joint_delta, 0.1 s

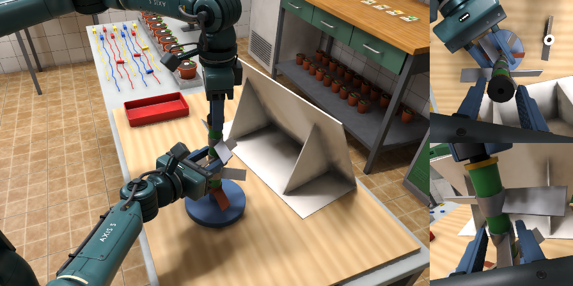R joints 64 5 -95 76 -28 -27 -81, 560 191 170, 67 72 -17, 73 -68 0, 40. L joints 101 31 -98 71 -80 91 -138, 565 195 272, 0 0 -100, -4 100 0, 42. Torso joints 506. Camera 525 -356 656, 5 77 -63, 100 -6 0

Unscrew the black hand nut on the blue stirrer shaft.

R499501501498498503501495 L501501500505500500504500
